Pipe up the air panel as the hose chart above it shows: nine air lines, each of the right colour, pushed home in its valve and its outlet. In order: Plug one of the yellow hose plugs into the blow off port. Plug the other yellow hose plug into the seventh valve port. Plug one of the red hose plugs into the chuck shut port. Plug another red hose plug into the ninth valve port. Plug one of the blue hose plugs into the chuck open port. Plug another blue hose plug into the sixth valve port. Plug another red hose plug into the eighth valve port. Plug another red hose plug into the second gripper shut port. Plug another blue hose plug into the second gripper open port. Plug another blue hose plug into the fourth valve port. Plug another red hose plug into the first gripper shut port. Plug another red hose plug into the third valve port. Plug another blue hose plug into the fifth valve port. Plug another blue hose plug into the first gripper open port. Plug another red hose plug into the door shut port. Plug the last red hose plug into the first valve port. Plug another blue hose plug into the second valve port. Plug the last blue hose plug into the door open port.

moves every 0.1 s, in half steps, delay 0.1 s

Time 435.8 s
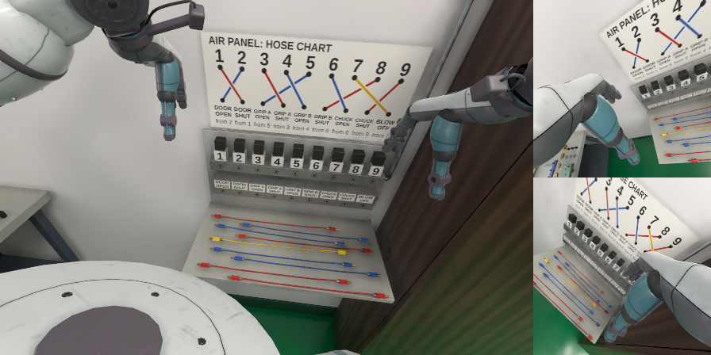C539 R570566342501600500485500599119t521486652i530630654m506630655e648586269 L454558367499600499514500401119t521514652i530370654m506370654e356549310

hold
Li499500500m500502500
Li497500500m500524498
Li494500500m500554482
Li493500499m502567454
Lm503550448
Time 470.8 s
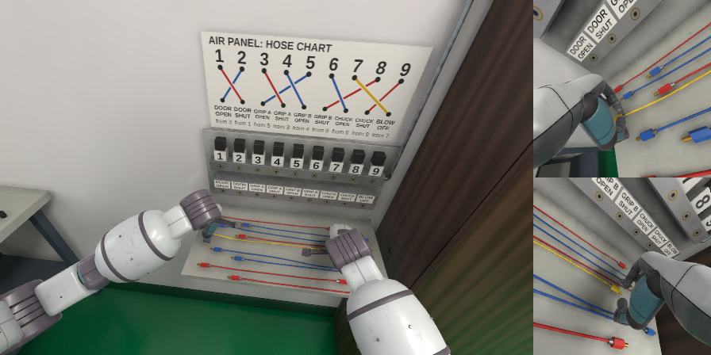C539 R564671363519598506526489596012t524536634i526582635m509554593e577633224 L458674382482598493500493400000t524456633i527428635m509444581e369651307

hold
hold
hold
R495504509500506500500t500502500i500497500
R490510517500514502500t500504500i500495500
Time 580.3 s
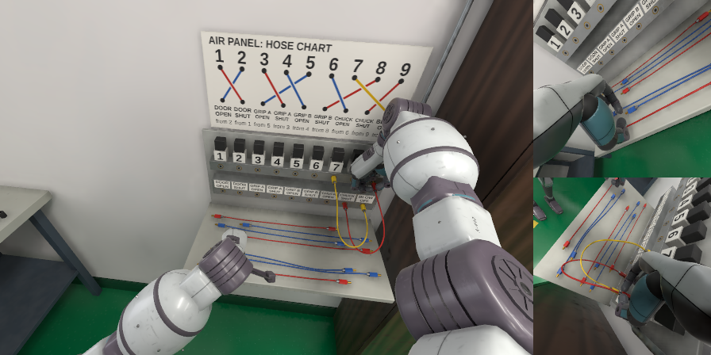C539 R590625391551586505415549522000t524545634i527572635m509556578e559571280 L481665351485598510498510401003t524458633i527425636m509445592e399673276

R500506502
hold
R500496502
R500492502
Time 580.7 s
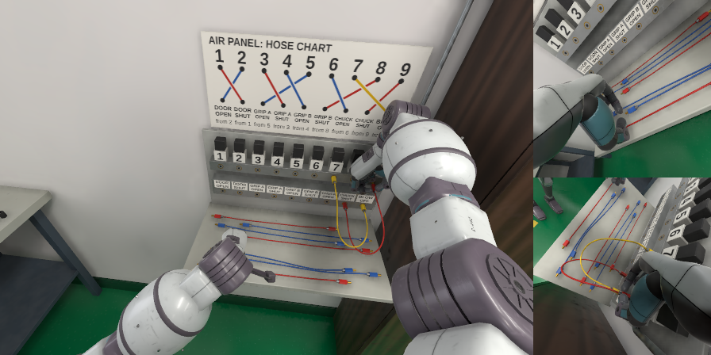C539 R590626392551586505415549522000t524545634i527572635m509556578e558571281 L481665351485598511498510401003t524458633i527425636m509445592e399673276

R498492502
hold
Ri501496498
hold
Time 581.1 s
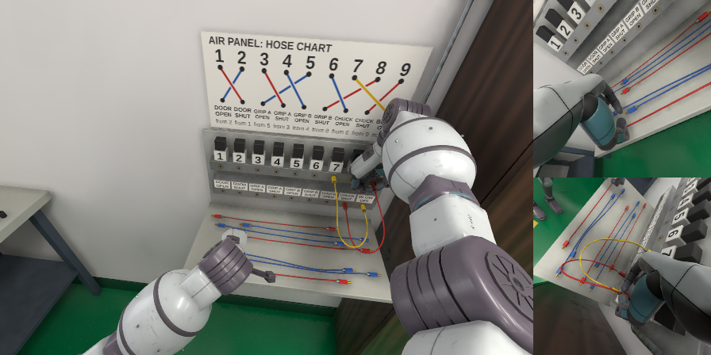C539 R590625392551586505415549522000t524545634i527572635m509556578e558570281 L481665351485598511498510401003t524458633i527425636m509445592e399673276

Rt501504498i501495497
Rt501503499
R500500502
R502502504
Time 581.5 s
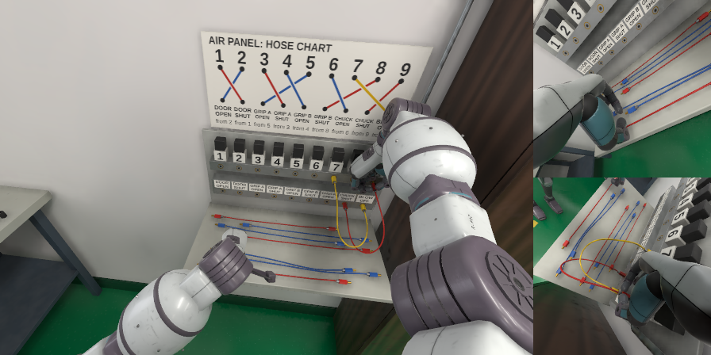C539 R590625392551586505415549522000t525545634i528572635m509556578e558570281 L481665351485598511498510401003t524458633i527425636m509445592e399673276

Rt500504498i500495497
R500500504t500505498i500494497
Rt500506497i501493496
Rt500507497
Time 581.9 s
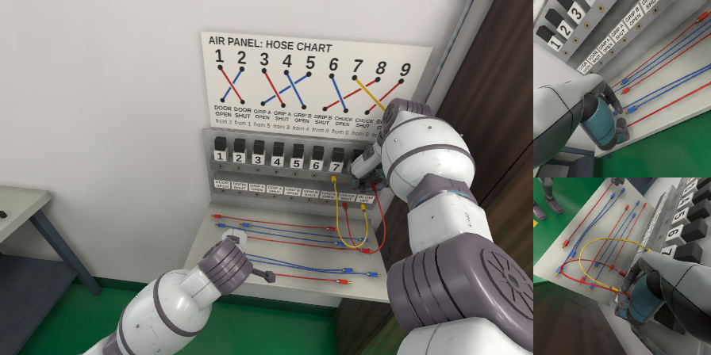C539 R590625392551586505415549522000t525544634i527572635m509556578e556570282 L481665351485598511498510401003t524458633i527425636m509445592e399673276

Rt500508496i502491495
Rt500509496
hold
hold
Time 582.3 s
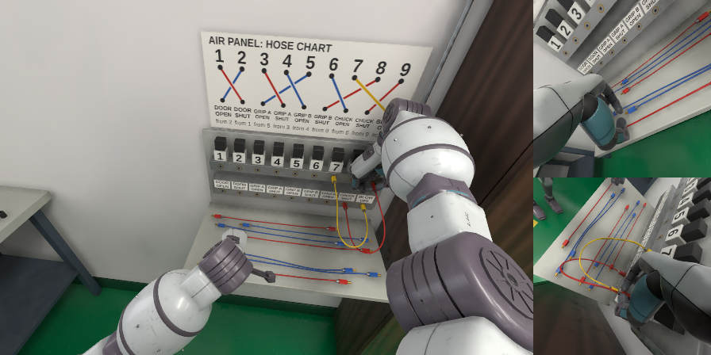C539 R590625392551586505415549522000t525545633i527572635m509556578e556570282 L481665351485598511498510401003t524458633i527425636m509445592e399673276

hold
hold
R498498504502500502500t501513494i503486492m500500501
R499496508506498501500t501515492i503484490
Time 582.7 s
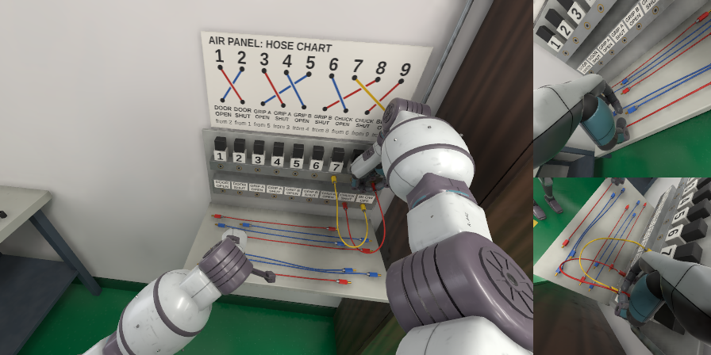C539 R590625392551586506415549522000t525545633i527572635m509556578e556570282 L481665351485598511498510401003t524458633i527425636m509445592e399673276

R497494508512494499500t501516492i502483490
R495492509518490498500e558522457
R493490509522488500500e559524451
R493492509522488500500e550524456 L500500502
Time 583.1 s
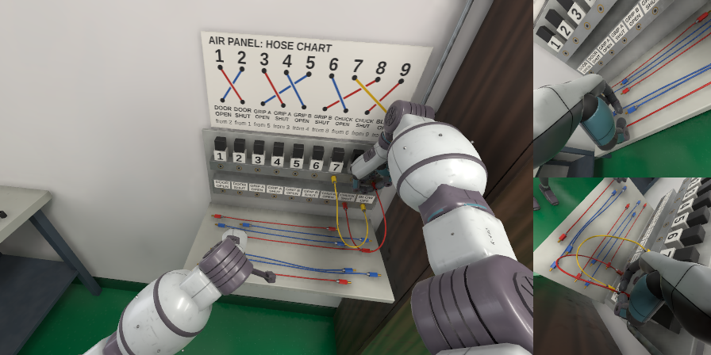C539 R590624393551584516415548522000t526545634i532570635m509555579e563573277 L481665351485598511498510401003t524458633i527425636m509445592e399673276

R491492509514492500500
hold
hold
hold
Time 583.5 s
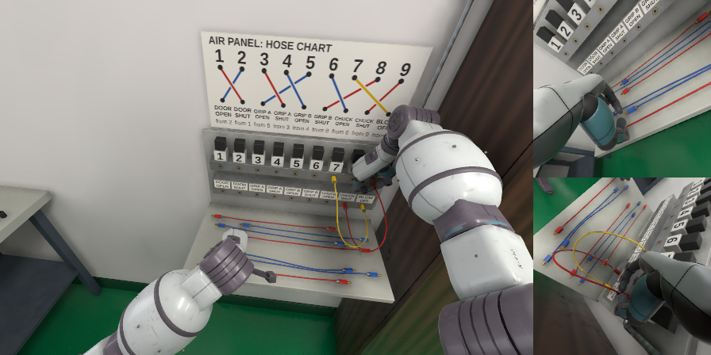C539 R590623394551583525414546522000t526545634i533570636m509556579e570576271 L481665351485598511498510401003t524458633i527425636m509445592e399673276

R492502505502498500500
R494506503t501517490i498484489m500500499
R494506505504498500500
R493502507506498499500
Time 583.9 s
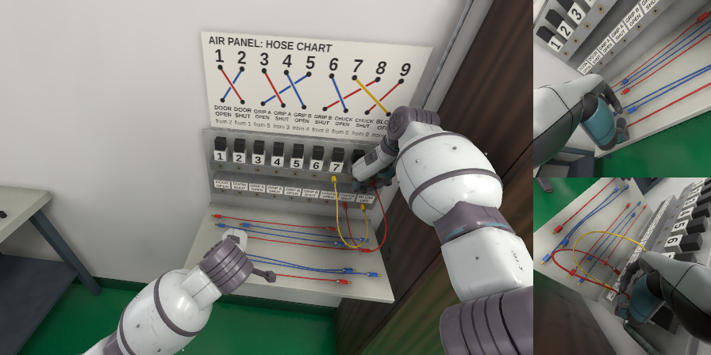C539 R590624394551582526414546522000t525544634i530570635m509555579e571577270 L481665351485598511498510401003t524458633i527425636m509445592e399673276

R493492511506496499500
R493486511506496499500i503485490
R491486511
hold
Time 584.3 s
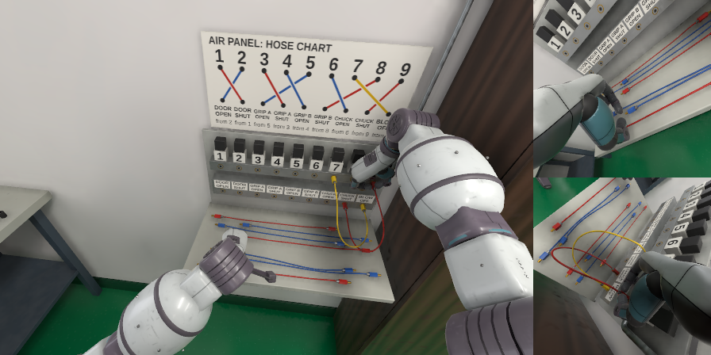C539 R590624395550581530414546521000t527544634i528571636m509555578e572579268 L481665351485598511498510401003t524458633i527425636m509445592e399673276

R493490509
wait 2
R495494507t500510496i501491495
R494494505t499500500i500499500
R494496503t500499500i500501500
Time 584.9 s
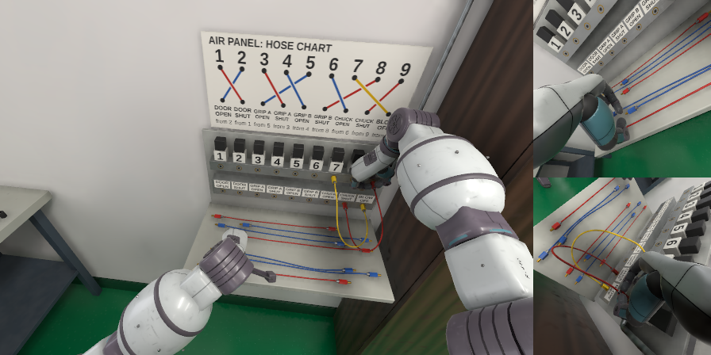C539 R589623395550581530414546521000t527544634i528571636m509555578e573579268 L481665351485598511498510401003t524458633i527425636m509445592e399673276

R496498498
R497502492496502500500t500499499i500502499
R501502488490506501500t500499499i500502500
R502502486486508502500t501497499i500504500
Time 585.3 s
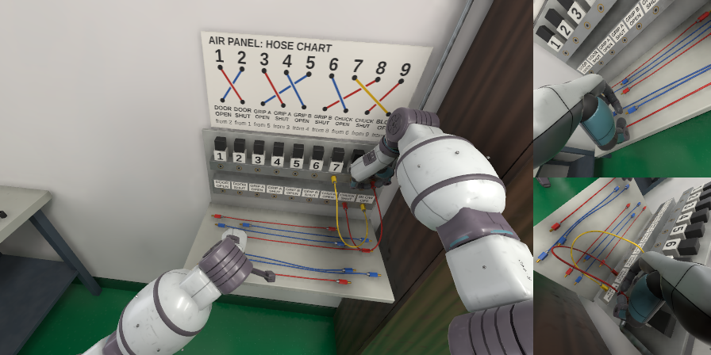C539 R589623394550581530414546521002t527541635i528572636m509555578e573579268 L481665351485598510498510401003t524458633i527425636m509445592e399673276

R502500484484510502500
R502502482484510502500t499499500i499502500m500499506
R502500484486508502500t498501500m500498509
R501500490490506501500t497502500i498500500m500499511
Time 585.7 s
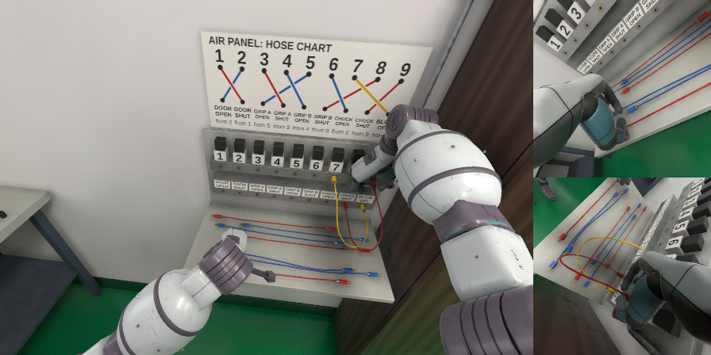C539 R589624390551584518414547522006t528539634i528576636m509555579e571576270 L481665351485598510498510401003t524458633i527425636m509445592e399673276

Rm500500508
Rm500501506
hold
hold
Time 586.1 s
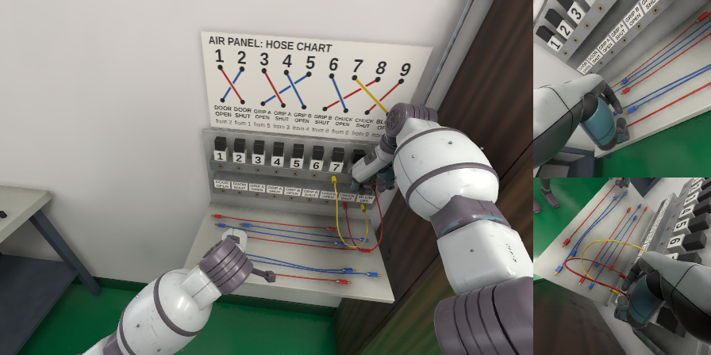C539 R589624389551585513415547522004t525541634i526576636m509554591e569576272 L481665351485598510498510401003t524458633i527425636m509445592e399673276

hold
R502500500t499504500i500496500m500500501
Rt500505500i501495500
Ri501495500
Rt500504500i501495500
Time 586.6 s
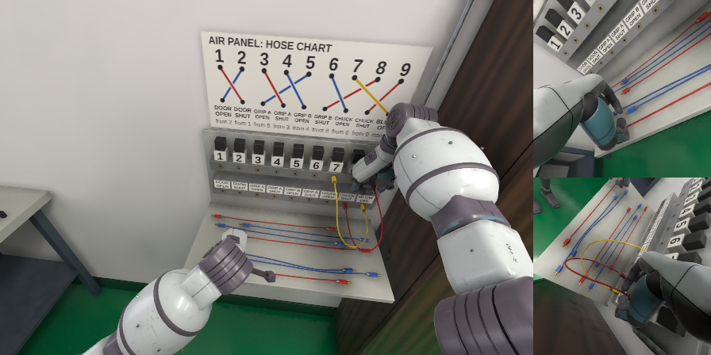C539 R589624389551585513415547522000t524544634i527573636m509554593e569575272 L481665351485598510498510401003t524458633i527425636m509445592e399673276

R502498500500498498500t500504500i501495500
R502498502i500495499
R501498508t500504499i501495499
R499500512t500505499i501494498
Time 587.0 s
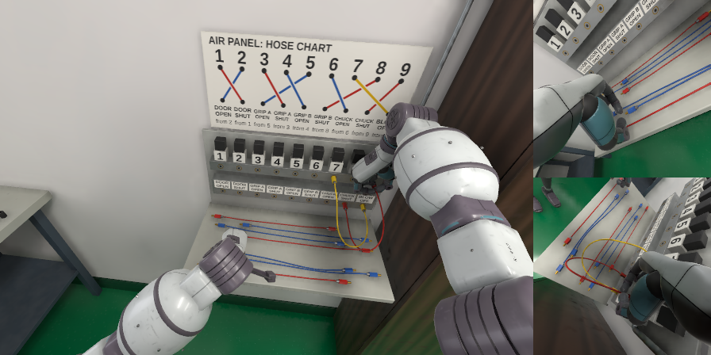C539 R590624389551585514415548521000t525547634i528568636m509554593e569575272 L481665351485598510498510401003t524458633i527425636m509445592e399673276

R500500516t500501499
R498500520t499504498i500497498m500500499
R496500523t499505497i500496498m500500497
R497500525m500499496
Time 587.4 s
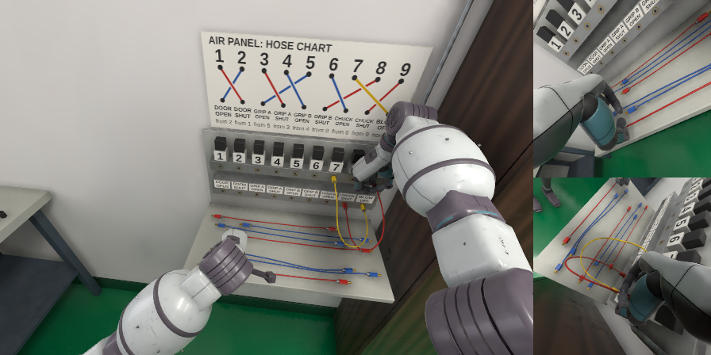C539 R590624390551585513415548521000t526547634i528565636m509554593e566574274 L481665350485598511498510401003t524458633i527425636m509445592e399673276

R499502524t499506497i501496498m500500496
Rt499507497i501495497m500500496
Rt498508497m500500496
Rt496506498i500496498m500500496
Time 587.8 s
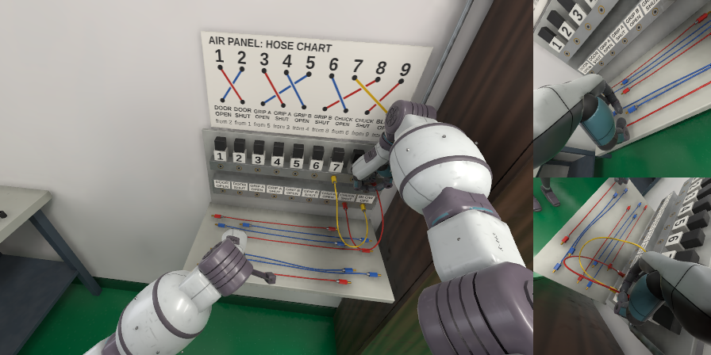C539 R590623391551585514415548522000t528547634i528566636m509554588e565573276 L481664350485598511498511401003t524458633i527425636m509445592e399673276

hold
R498500518
R500496518m500500501
hold
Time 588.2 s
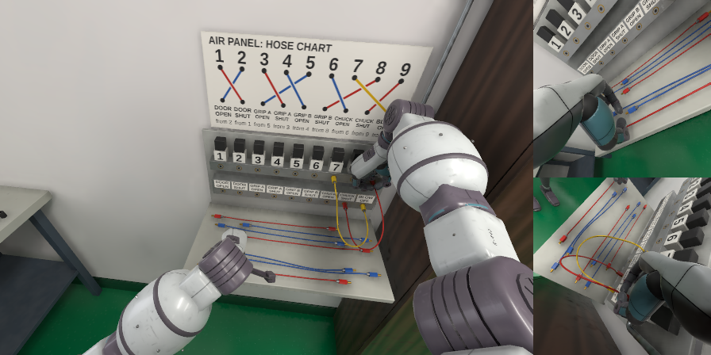C539 R590623393551585514415548521000t528547634i527568637m509554584e563573277 L481665351485598511498510401003t524458633i527425636m509445592e399673276

Rt497507497i501493496m500501500
hold
Rt499508496i502491495m500501498
Lt500502500i500498500
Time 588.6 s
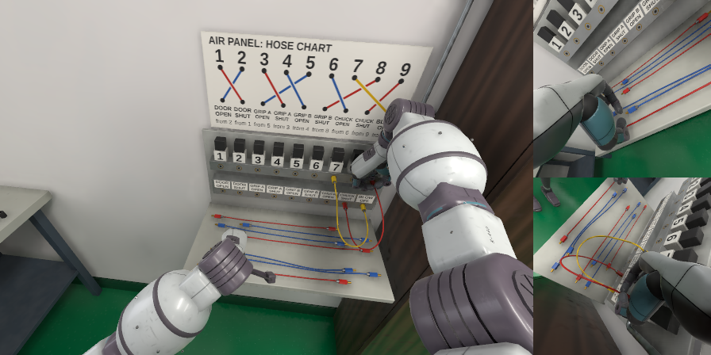C539 R590623393551585514415548521000t526547634i527568637m509555585e563572278 L481665350485598511498511401003t524458633i527425636m509445592e399673276

Rt499503497i501496496m500499501 Lt500505500i500495500
R499500512t498494500i499506498m500498505 Lt500506500i499494500
R499500506t498489499i498512498m500501505
R498500500t498488500i498513499m500501506
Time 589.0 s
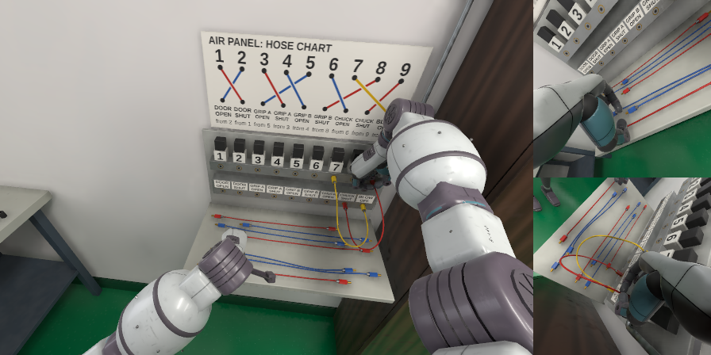C539 R590623393551585514415548521000t526547633i528569636m509554585e563572278 L481665350485598511498511401009t524462633i526421636m509445592e399673276

R496500496t498489500i497512500m500502506
R495502490t500496500i499505500
R495496489i499500500m500500505 L501506506
R493488487500502500500i500498501 L501510510
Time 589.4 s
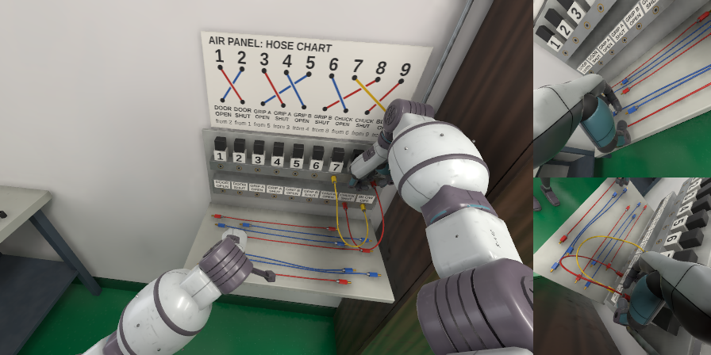C539 R589623392551585514415548521015t524534633i526583635m509555592e565574275 L481665351485598510498510401012t524464633i526419636m509445592e399673276

R486478481t500501500m500499500 L502516516
R479472472i500499500 L502520518
R476476450e553508452 L502520518
R478482428m500500499e567516432 L502514514
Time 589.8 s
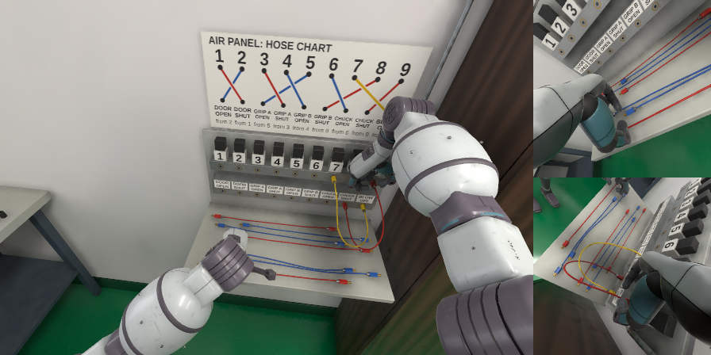C539 R586619388552584514415548522013t524535633i526581636m509554594e571575271 L481668354485598510498510401012t524464633i526419636m509445592e399673276

R482490405e575524415 L501506508
R484494395e573528410
R488500391498502504500e566528406
R491504398498504504500e557526411
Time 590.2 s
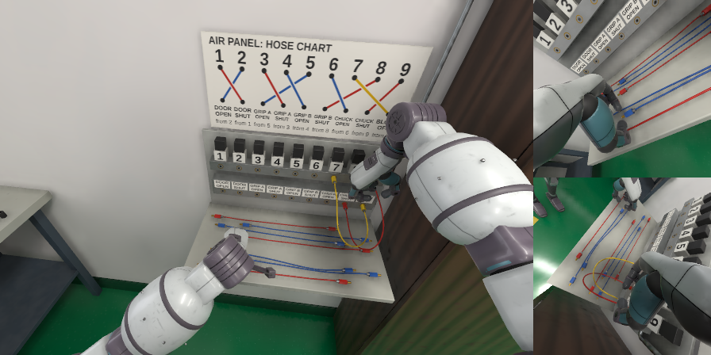C539 R582616371553584514416549522012t524535633i526581635m509554593e585579254 L481670356485598510498510401012t524464633i526419636m509445592e398673277

R495514418501512506500e544524423
R500524442505520510500
R506534465507528511500
R512538481509534511500
